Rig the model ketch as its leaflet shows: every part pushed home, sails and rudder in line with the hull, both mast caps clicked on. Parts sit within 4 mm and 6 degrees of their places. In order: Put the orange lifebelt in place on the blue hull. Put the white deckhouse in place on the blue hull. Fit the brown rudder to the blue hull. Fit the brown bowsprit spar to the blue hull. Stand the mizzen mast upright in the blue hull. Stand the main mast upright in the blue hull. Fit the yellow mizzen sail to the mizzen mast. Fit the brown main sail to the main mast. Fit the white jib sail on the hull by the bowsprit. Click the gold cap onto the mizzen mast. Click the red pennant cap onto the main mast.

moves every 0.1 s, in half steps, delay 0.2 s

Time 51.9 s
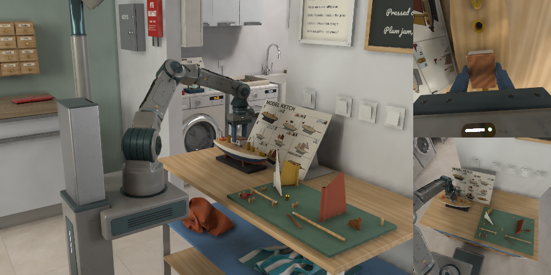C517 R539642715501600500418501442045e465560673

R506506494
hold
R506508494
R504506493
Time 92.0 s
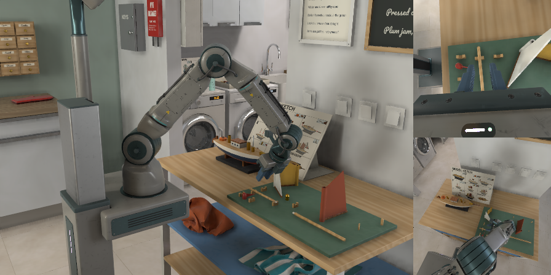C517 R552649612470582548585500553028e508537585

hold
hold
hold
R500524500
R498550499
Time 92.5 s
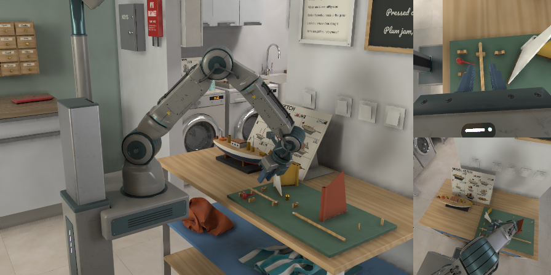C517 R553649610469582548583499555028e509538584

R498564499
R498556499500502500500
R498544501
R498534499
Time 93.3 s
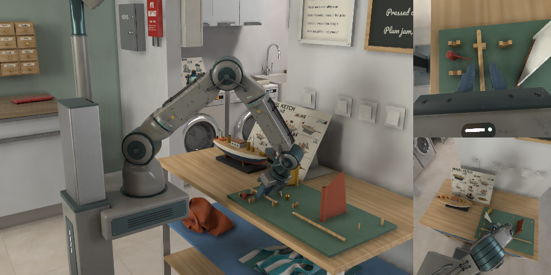C517 R552665610469582548584500555028e517546582

hold
R500500500500500500472
hold
hold
hold
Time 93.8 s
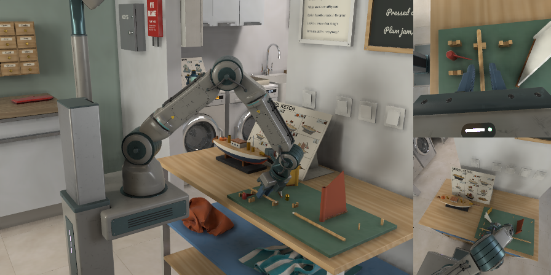C517 R552665610469582548584500555007e517546582

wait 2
R500470500
R496442505
R482432530493498496500
R463444560486496491500
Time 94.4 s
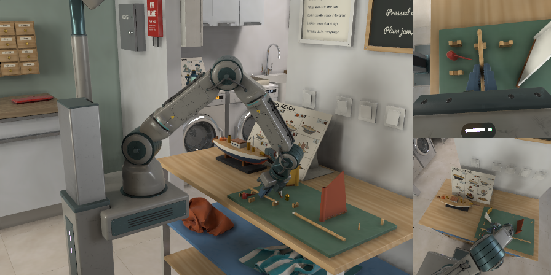C517 R552663610469582548584500555007e516545582

R455454580479494487500
R449460585476492484500
R449462585472492481500
R451464585471492479500
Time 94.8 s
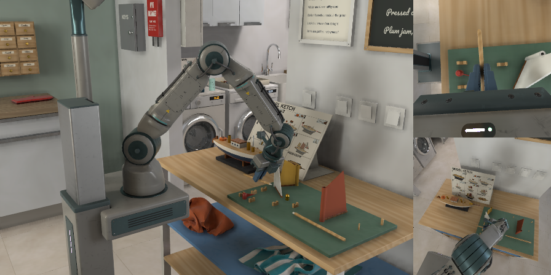C517 R547651620473587541583500556007e504533590

R456464583470490476500
R461466580470490476500
R466468577470490476500
R470468579470492476500
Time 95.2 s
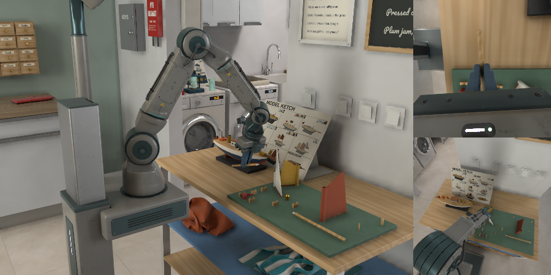C517 R537643637484597521579500561007e488524604

R474468578472492475500
R480468578473492473500e456498554
R484468579473490473500
R486468581471492472500
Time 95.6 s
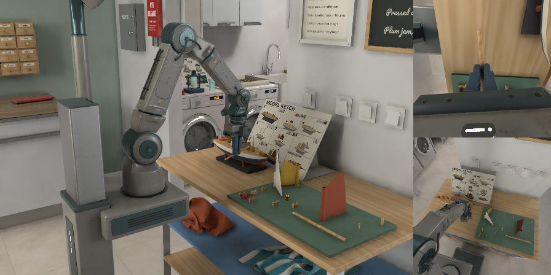C517 R530636656503600498574499567007e474520616

R489468583471492472500
R494466582473492473500
R499466585475490473500
R500468588475490472500
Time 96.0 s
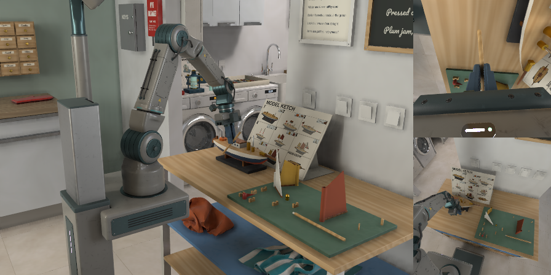C517 R528630670520596481571500571007e471522625

R501466592476490470500
R502466597476492470500
R503464601476492470500
R504464604475492472500
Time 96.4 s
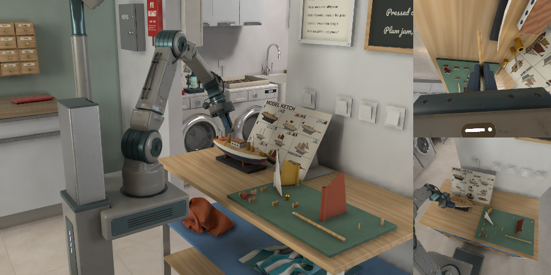C517 R528623688539586467565499576007e468528640

R503468606477492472500
R504474604480492475500
R502488595486492479500
R503502580488494484500
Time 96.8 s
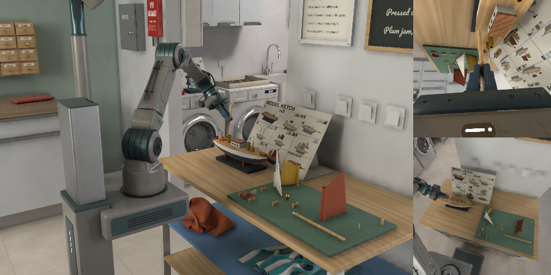C517 R528615712559568455561500579007e465546663

R505522552493496489500
R504536528
R503526509
hold
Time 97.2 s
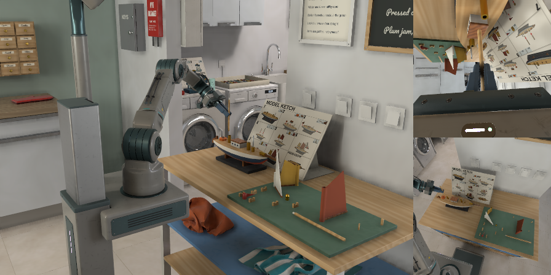C517 R528615726566558453558500581007e464558672

R500502500
hold
R501500498
R502500501
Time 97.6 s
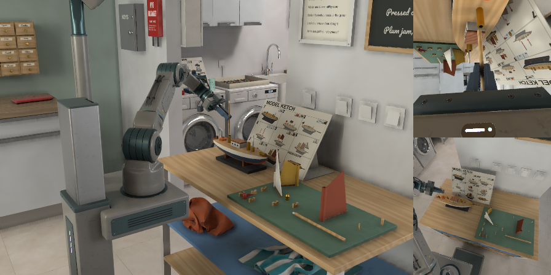C517 R528619727567558453558499582007e464560673

hold
R503504503
R505504504499500502500
R505504504
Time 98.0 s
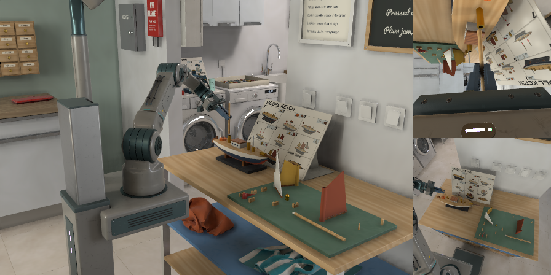C517 R529619727567558453558499582007e464560674

R501506502
R500508500
R500508500
R500508500
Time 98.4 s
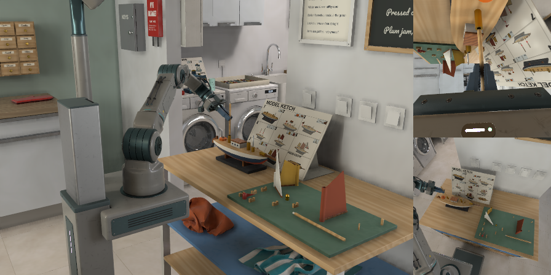C517 R529620728566558453558500582007e465562674

R500510500
R500510500
R501510498
R501510498
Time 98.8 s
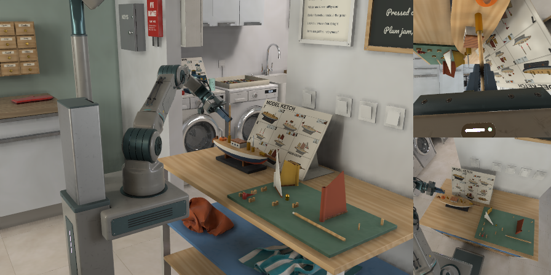C517 R529622728566558453558500582007e465563675

R500512500
R500512500
R500512500
R501510498
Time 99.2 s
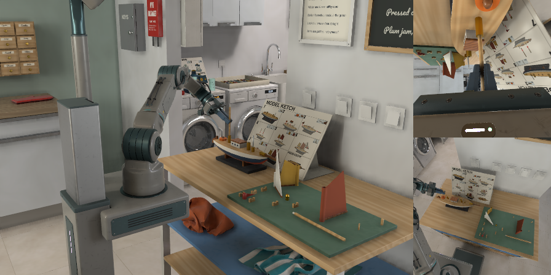C517 R529624728566558453558500582007e465563675

R501510498
R500512500
R500512500
R500512500
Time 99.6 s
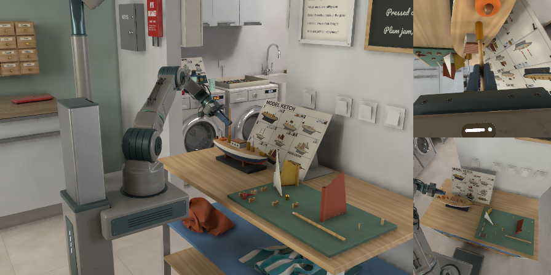C517 R529626728566558453558500582007e465564675

R501510498
R501512498
R500512500
R500510500
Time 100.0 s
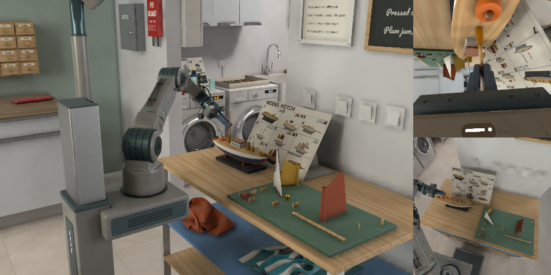C517 R529628728566558453558500582007e465565676

hold
hold
R502506499
R502502499499500502515
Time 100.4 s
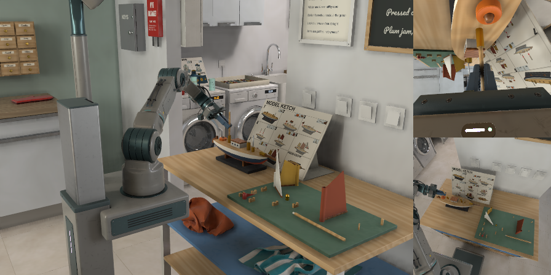C517 R529629728567558453558500582007e465566676

hold
hold
hold
R495496503
R481480513
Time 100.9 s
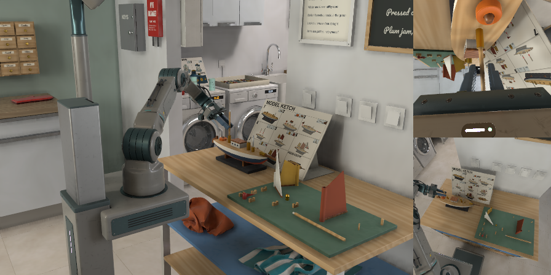C517 R529630728566558453558500582022e465566676

R466458523500502500500
R467420519505514504500
R483394501508528509500
R505390464510540514500
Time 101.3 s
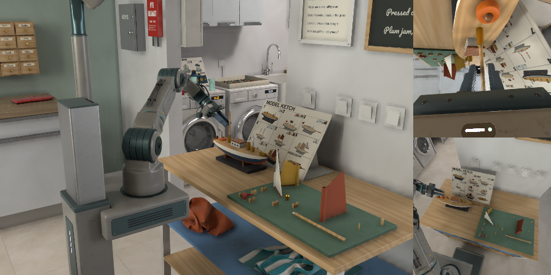C517 R526626730566558453558500582022e464566677

R518408426512546514508
R530434396517550514500
R537460380519550512500
R538484376519552512500
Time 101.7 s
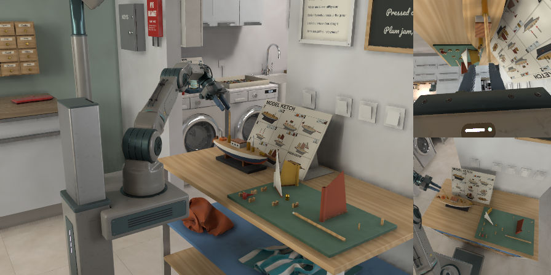C517 R525606725549566443576500565030e469564674

R537494380520554510500
R535498385522554509500
R534498389524554505500
R533500393524554503500
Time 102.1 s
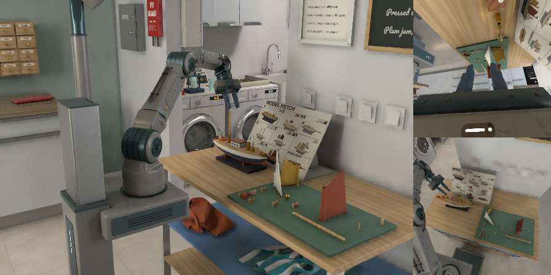C517 R532601701522578441594500534030e477546659

R533500399523554501500
R534500404523552499500
R536500404524552497500
R535500406523552494500
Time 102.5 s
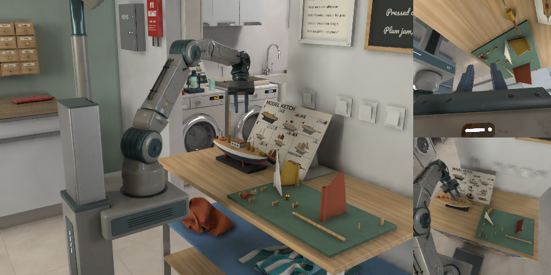C517 R540601677497588453600499492030e482533639

R537500407523554494500
R536500409521554492500
R538498409521552487500
R538498411519552485500
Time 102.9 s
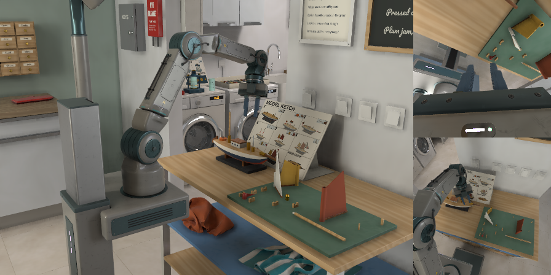C517 R547601657486595471590500456030e482527625

R540498412517552484500
R543500408515552484500
R543498407516552482500
R543498407515552479500
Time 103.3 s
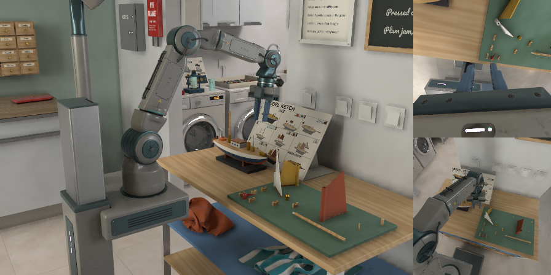C517 R554601641488598487571499430030e481523617

R543498407511554478500
R544498405509554478500
R546498403507552477500
R547496399505552476500
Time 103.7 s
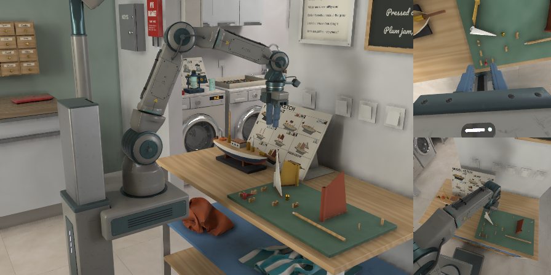C517 R563600622500600500541500409030e478520609

R546498397501552475500e497498489
R547498395499554475500
R547502393497554476500
R548512389497552476500
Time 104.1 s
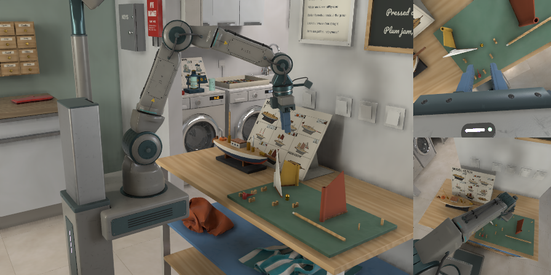C517 R572600601516599500505500400030e477519604

R549526387494552477500
R545552394490554478500
R539578405488554478500
R528606429487552479500
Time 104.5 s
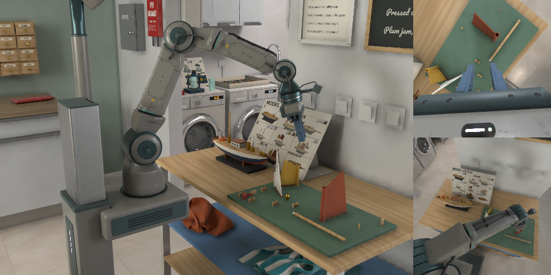C517 R581602579531595490468500405030e481520604

R518622449487550481500
R506628473486546485500
R502624488485542487500
R497608495486534490500
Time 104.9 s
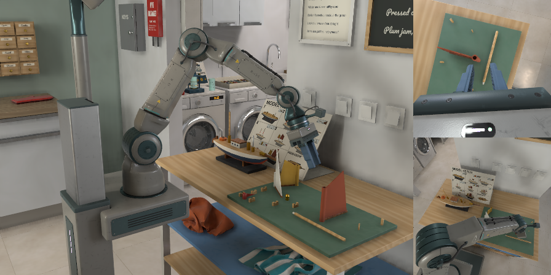C517 R587621563536588470436500423030e494528611

R497592497488526492500
R497574497493518496500
R499558498497510497500
R500532500499504498500
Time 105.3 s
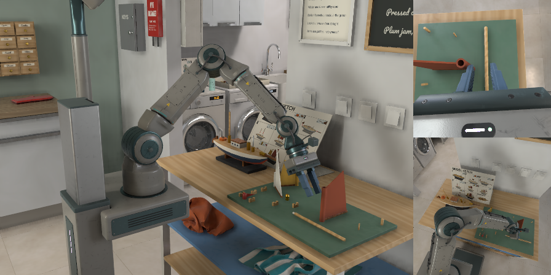C517 R587643561533582454419500441030e507543626

hold
hold
hold
hold
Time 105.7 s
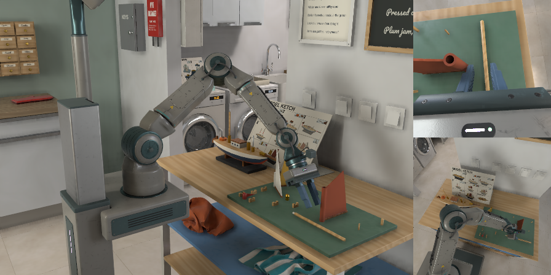C517 R587650561533581451416500445030e511549630

R497522497
R495544494
R496556493498500501500
R498550493
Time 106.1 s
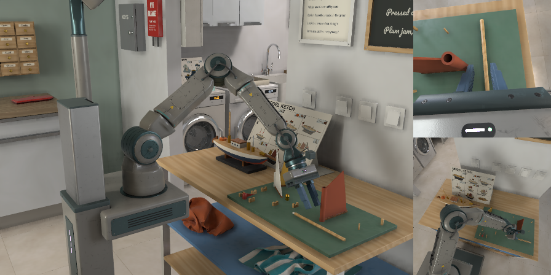C517 R587654560532581451416500445030e512551630

R495540494
R495530494
R499518498
hold
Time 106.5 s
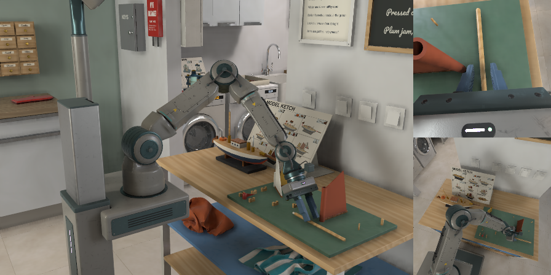C517 R586662559532580450416499445030e516556630

hold
hold
R500500500500500500470
hold
hold
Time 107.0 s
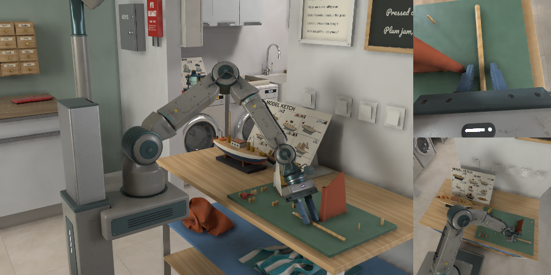C517 R586664559532580450416499445030e517557630

hold
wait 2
R500468500
R496438505
R479424533505502504500
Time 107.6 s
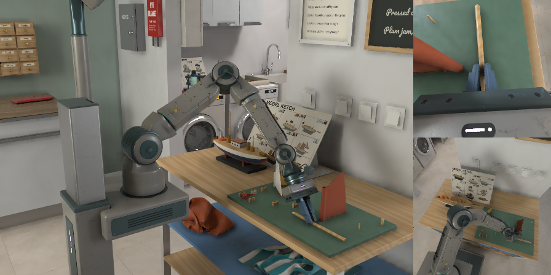C517 R586664559532580450416499445009e516556630

R462432564512502508500
R451438585517504512500
R445442592521506515500
R444444596522506517500e429446507
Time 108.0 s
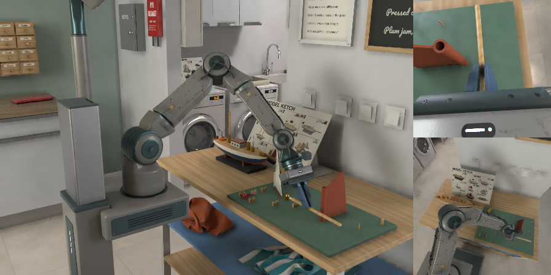C517 R583651565530583453416500446009e508547632

R444446596526506518500e432448498
R443446598528506517500
R443446598530508518500
R442444599532508518500
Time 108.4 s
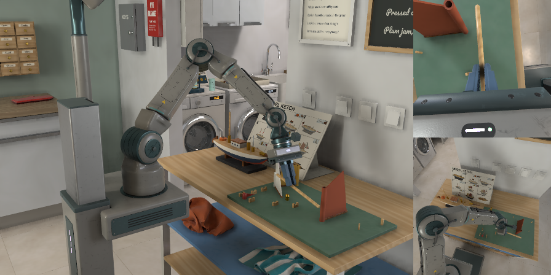C517 R572640584520592465414499449009e493536633

R444442602532508518500
R448442603534506519500
R453442605534508519500
R459442607536508519500
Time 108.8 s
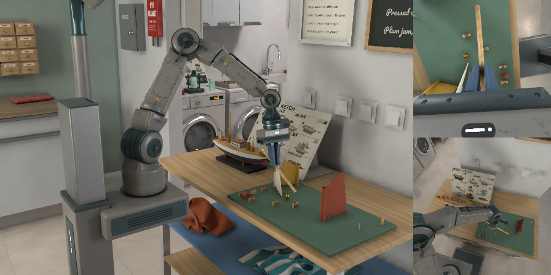C517 R559627606506599488411500454009e478525626

R464440610536508519500
R470438612536508517500
R476438614536508517500
R480438613539508516500
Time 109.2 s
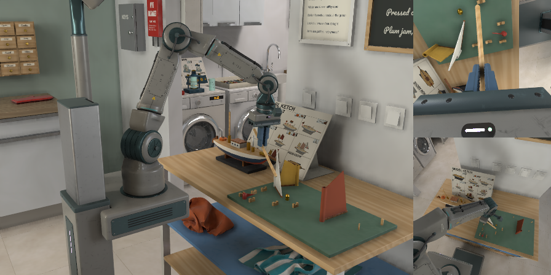C517 R551616628494599512409500459009e474521621

R486438615539508516500
R492438615538508514500
R494440615536508513500
R497440614534508512500
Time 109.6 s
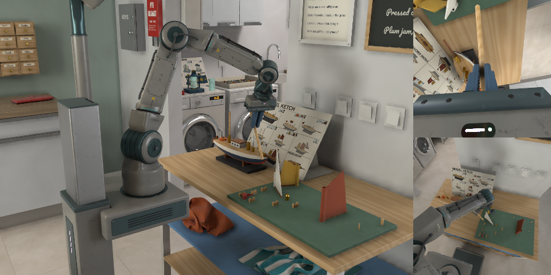C517 R548603650485592537407500464009e473521620

R497438614534506512500e509510519
R496444616534506512500e509512524
R497458618533506510500
R498488615529508509500
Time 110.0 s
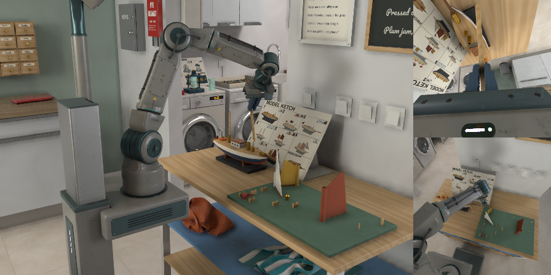C517 R547591673481579558405500468009e475523623

R498522604527506508500
R498554575523506507500
R502570542517506505500
R504568516510504503500
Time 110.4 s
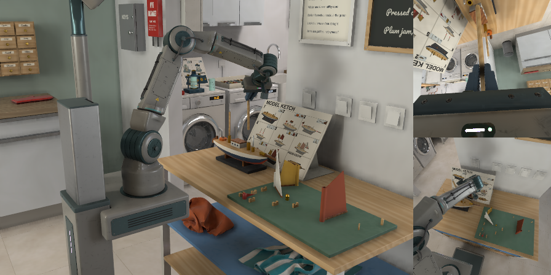C517 R546591695478565572404500472009e479527629

R501556504
R500534500502500499500
R500512500
R501502498500500500500
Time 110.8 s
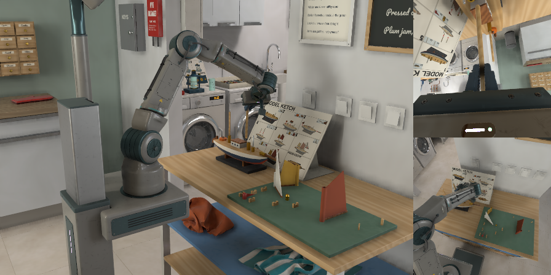C517 R547604699479561577404500474009e482529632

hold
hold
R502500501
R506502500501500498500
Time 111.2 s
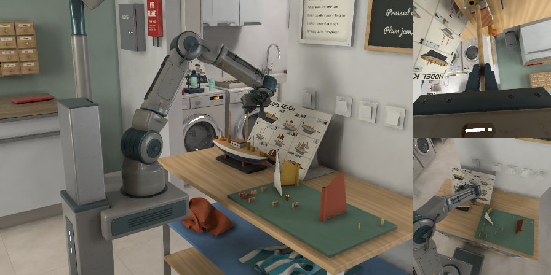C517 R547604699479560577404500474009e483530632

R510504501
R513504500502500499500
R510504501
R506506500
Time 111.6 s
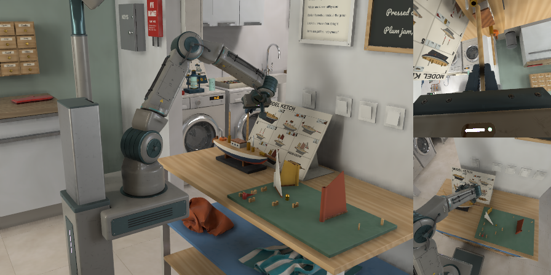C517 R548605699479560577404501474009e484530633

R502508501
R500508500
R500510500
R500510500
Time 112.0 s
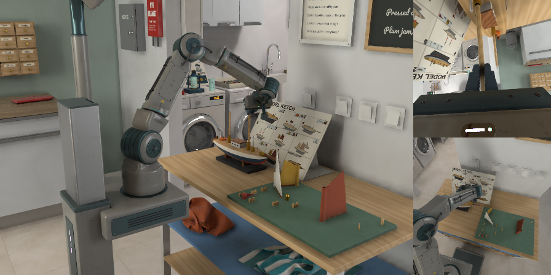C517 R549606699479560578404501474009e485531633

R500512500
R500512500
R501512498
R501512498
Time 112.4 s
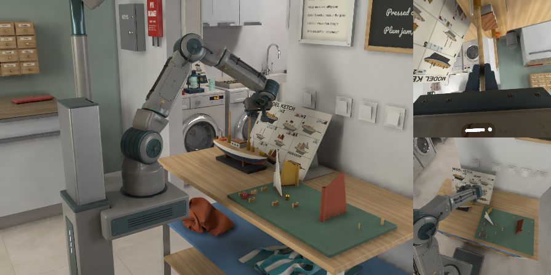C517 R549608699479560578404501474009e486532634

R500510500e499504510
R500510500
R500510500
R501512498
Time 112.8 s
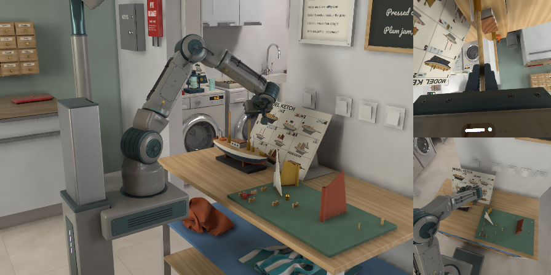C517 R549610699479559578404501474009e486533635

R500512500
R500512500
R500512500
R501510498
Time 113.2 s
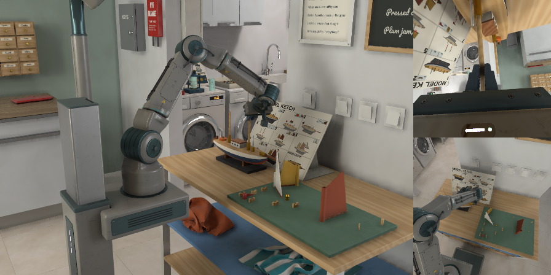C517 R549613699479560578404501474009e487534636

R500510500
R500510500
R500510500
hold
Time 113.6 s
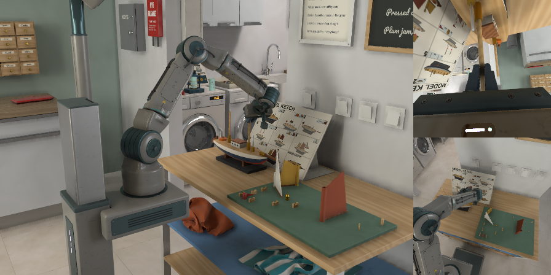C517 R549615699479560578404501473009e487534636

hold
hold
R500504500
R500502500498500499515
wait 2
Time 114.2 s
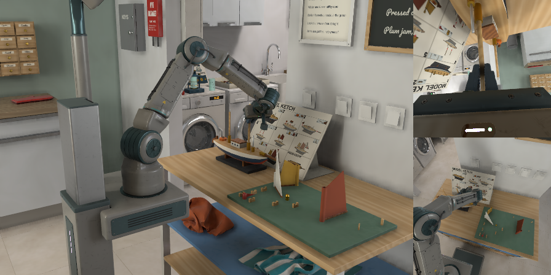C517 R549615699479559578404501473009e488534636

R500498500
R501496496
R508484475
R517472451498498499500
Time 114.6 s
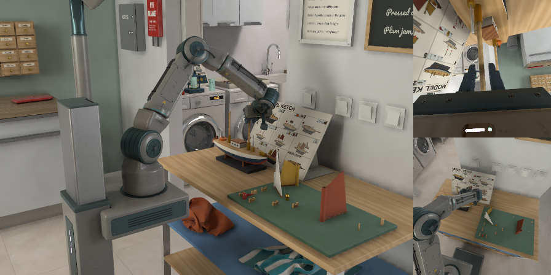C517 R549616699479560577404501473024e488534636

R526480435494486498500
R528500435487472496500
R530514442483464493500
R527514447483462493510
